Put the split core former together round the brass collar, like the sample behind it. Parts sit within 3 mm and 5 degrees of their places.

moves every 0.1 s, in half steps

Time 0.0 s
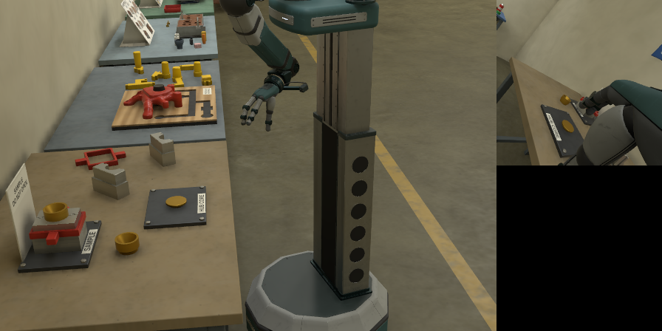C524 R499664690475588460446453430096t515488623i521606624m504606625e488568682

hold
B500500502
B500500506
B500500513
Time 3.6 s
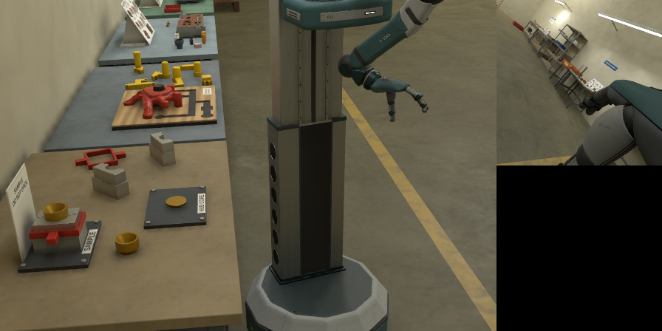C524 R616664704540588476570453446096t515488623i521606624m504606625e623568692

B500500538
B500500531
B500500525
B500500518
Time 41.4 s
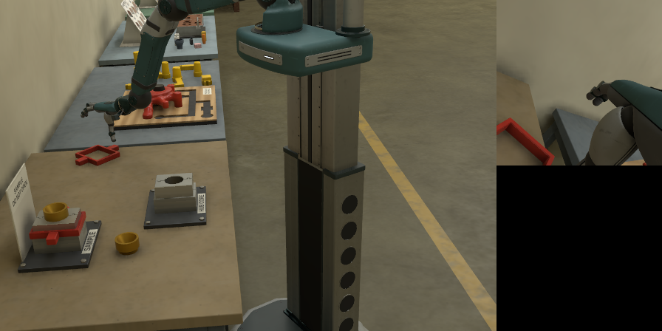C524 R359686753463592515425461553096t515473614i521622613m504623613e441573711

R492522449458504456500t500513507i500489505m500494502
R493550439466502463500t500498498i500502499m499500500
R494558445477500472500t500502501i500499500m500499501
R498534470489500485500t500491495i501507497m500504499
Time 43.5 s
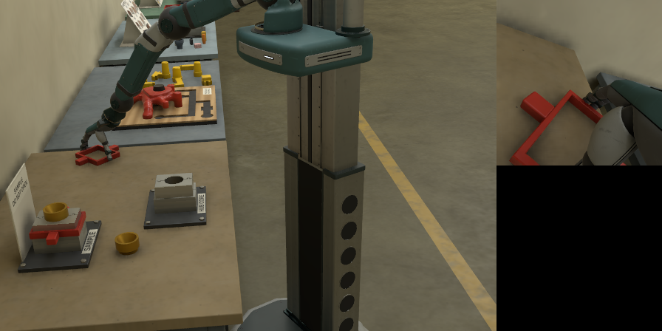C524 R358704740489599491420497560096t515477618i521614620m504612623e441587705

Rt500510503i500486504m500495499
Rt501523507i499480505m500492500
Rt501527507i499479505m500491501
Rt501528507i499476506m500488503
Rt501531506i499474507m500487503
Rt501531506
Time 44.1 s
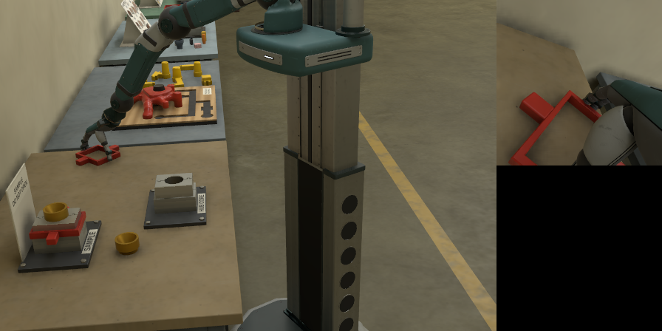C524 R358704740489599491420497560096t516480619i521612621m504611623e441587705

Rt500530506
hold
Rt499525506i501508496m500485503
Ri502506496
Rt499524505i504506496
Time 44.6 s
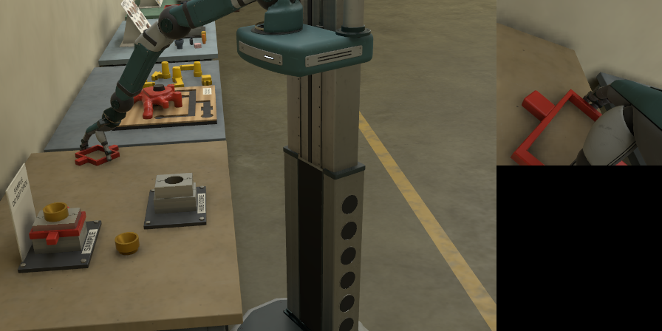C524 R358704740489599491420497560096t516483620i522618618m503614623e441587705

Rt499521505i504506496m501481503
Rt499520504i502509494
Ri500510493
Ri499510492
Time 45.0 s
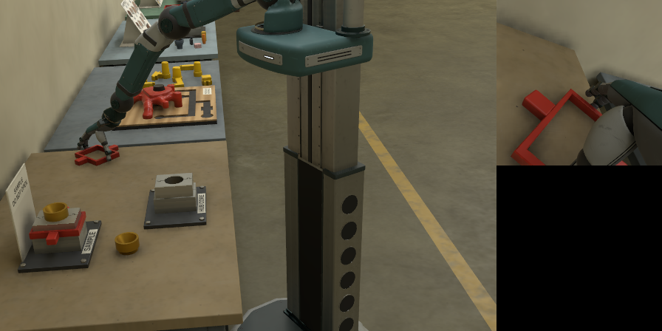C524 R358704740489599491420497560096t517483620i525628611m504614623e441587705

hold
hold
hold
hold
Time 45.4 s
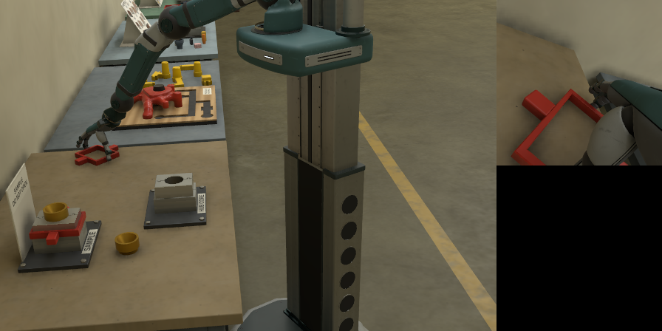C524 R358704740489599491420497560096t517483619i524633607m504614623e441587705

hold
hold
R500476500
R500446500
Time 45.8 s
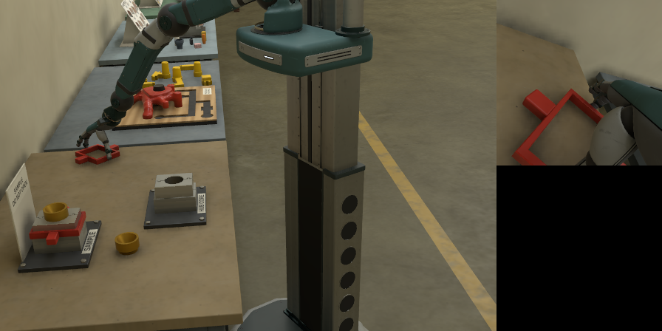C524 R358701740490599490420498560096t516484619i524633607m504615623e441585705

R496406501
R500384497
R511378485500498500500
R525392467500496500500
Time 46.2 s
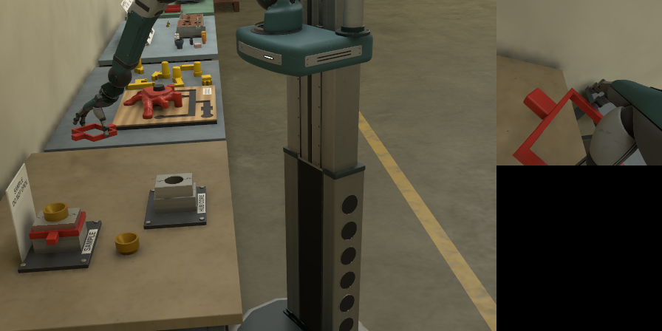C524 R360679738489599491420497559096t515484619i524633607m504615623e437561706

R545426440500494500500
R563460417499492498500
R575486406500490497500
R577494402500488497500
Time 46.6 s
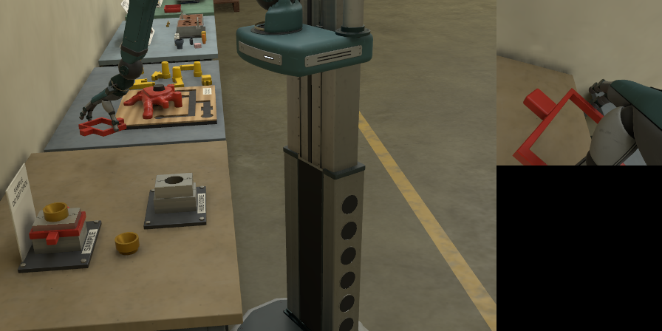C524 R373672722490599491416496554096t515484619i524633607m504615623e437542701

R577498402499488498500
R576498400500486500500
R576500400500486500500
R576500400499484498500
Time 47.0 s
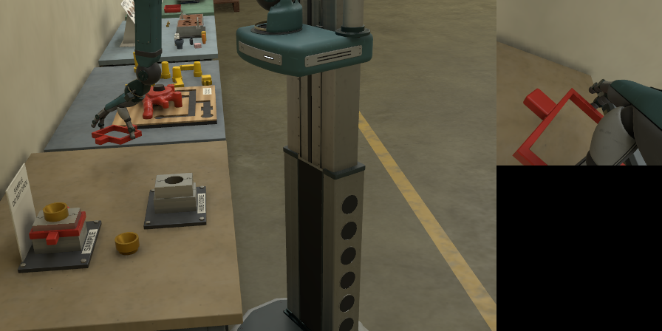C524 R388672703491599490411496546096t515484619i524633607m504615623e437535694

R576500400499484498500
R577500402499482498500
R577500402500480500500
R576498400500478500500
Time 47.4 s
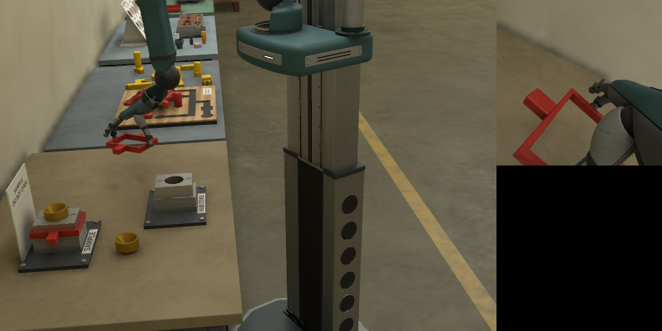C524 R404672683492599489406496534096t515484619i524633607m504615623e435533685

R578500399499476498500
R576500400499476498500
R578500399499472498500
R578500399500470500500
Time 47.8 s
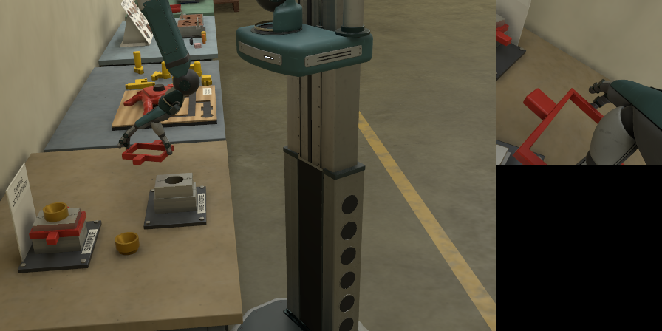C524 R420672664495599488401497516096t515484619i524633607m504615623e433534671

R579502401500468500500
R577508402500468500500
R574522404499466498500
R567536412499468498500
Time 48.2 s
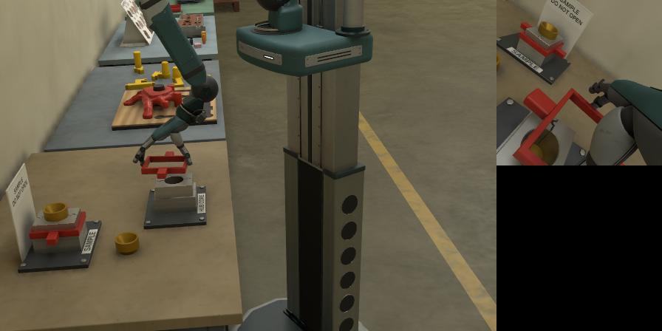C524 R435675645498599488400497493096t515484619i524633607m504615623e432541652

R543528444500478500500
hold
hold
hold
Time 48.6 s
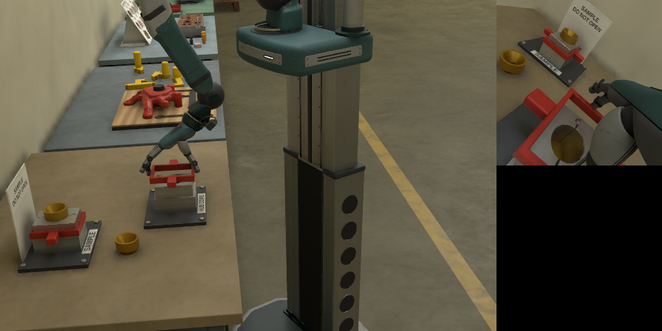C524 R439678640498599487401497486096t515484619i524633607m504615623e433546644

R500500497
hold
R500506497499500498500
R499512498500500497500
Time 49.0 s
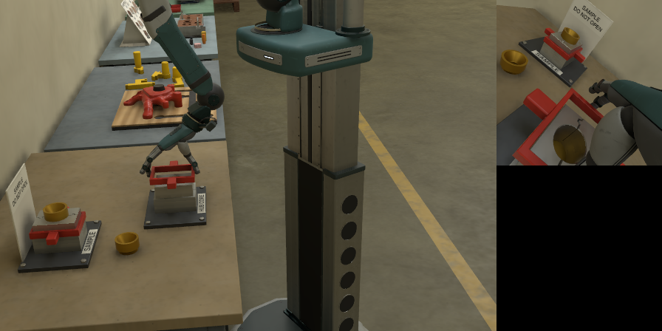C524 R439679639499599487401497486096t515484619i524633607m504615623e433546644

R500516500
R500516500
R500520500
R500524500
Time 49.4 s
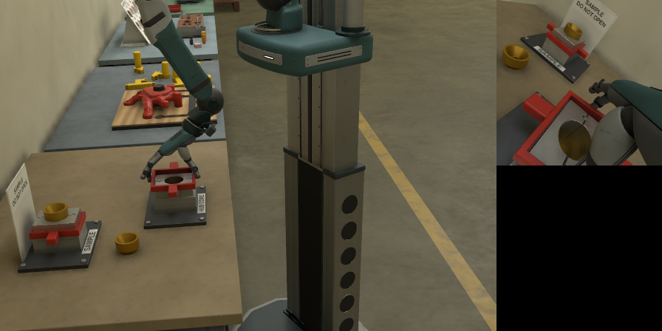C524 R439683640500599487401498486096t516484619i524633607m503615623e433550643

R500530500
R502532499
R500528497
R499518498
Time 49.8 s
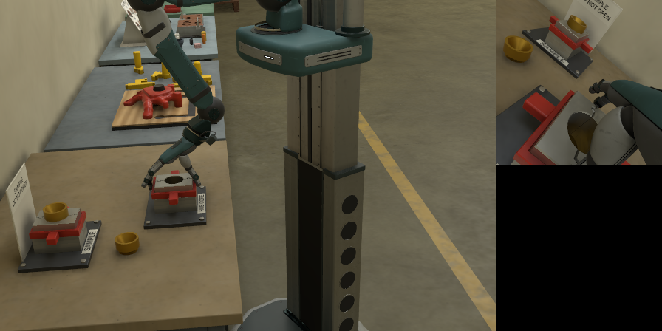C524 R439689640500599487401498486096t515484619i524633607m503615623e432556643

R500510500
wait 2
Rt500514504m501484503
Rt500505502m500495501
R500498497t500499499i500501499m500501499
R500492497t500498499i500500501m500501499
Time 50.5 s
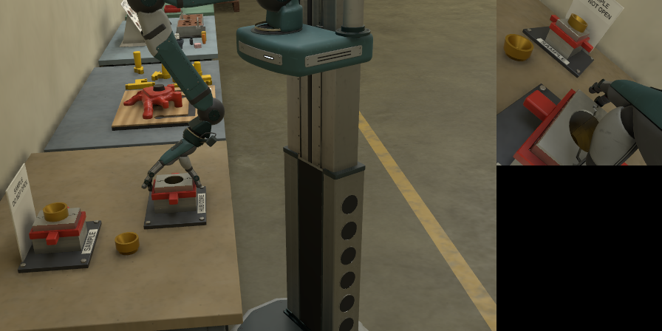C524 R439689639500599487401498486096t515483618i524634606m503617622e432557643

R500478500i500497503
R500462500
R501446502t500501500m500501499
R500442500t500497500i499494504m500506495
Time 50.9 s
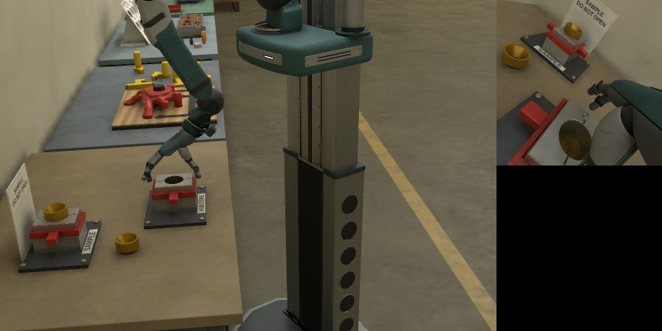C524 R439681640500599487401498486096t515482618i524630609m503618621e433550643

R500460500t500495498i498492505m501504495
Rt500494498i498492505
Rt500495498i498494503m501499499
R499500498m500499500
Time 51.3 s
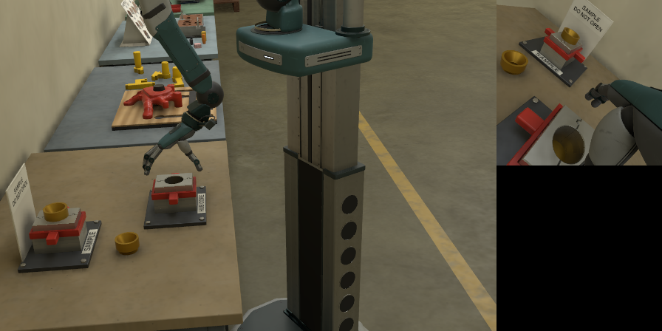C524 R439677640500599487401498486096t515476616i522621615m504621617e434545644

R497498492497500500500t500500501i499490506m500493504
R480494462487506502500t500511507i500487509m500488508
R460492428472514503500i500487508m500488507
R449494406462518503500i500487506m500488505
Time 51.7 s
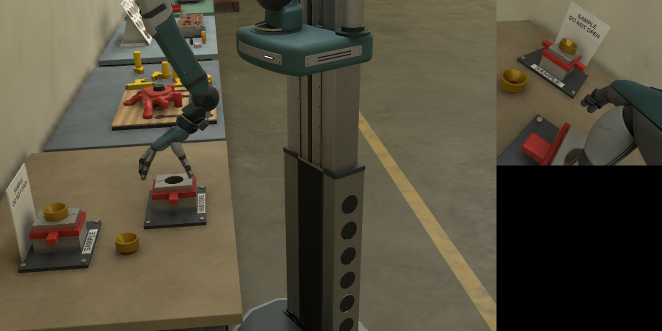C524 R433676630497597475400495493096t515484622i521608623m504609624e435544639

R446498398458520503500t500509503m500489502
R446502396456520500500i500495501m500496501
R446506396454520498500i500496500m500495500
R447520400458518496500
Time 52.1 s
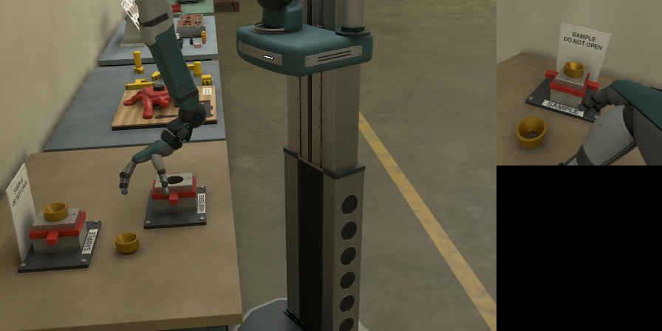C524 R422676607492585448400496508093t515492624i521599625m504601625e439547628

R449538406462516495500t500501500
R458566422473510497500t500504501i500499500
R467584440482504499500t500503500i500501500
R482562469
